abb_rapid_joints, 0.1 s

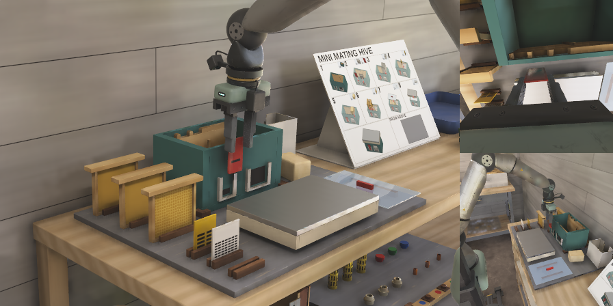R joints 72 30 -7 93 4 55 10, 157 -542 157, 0 -5 -100, -100 0 0, 39. Torso joints 530. Base. Camera 1129 364 554, -69 -66 -30, -70 72 3
MoveAbsJ [72.3,29.7,-7.2,93.0,3.8,54.7,9.5], vmax, fine, tool0;
g_MoveTo 39.1;
Set_torso [529.7];
Set_base [0.0,0.0,0.0];

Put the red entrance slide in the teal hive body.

MoveAbsJ [72.9,31.9,-7.3,90.1,4.1,55.3,8.9], vmax, fine, tool0;
g_MoveTo 34.0;
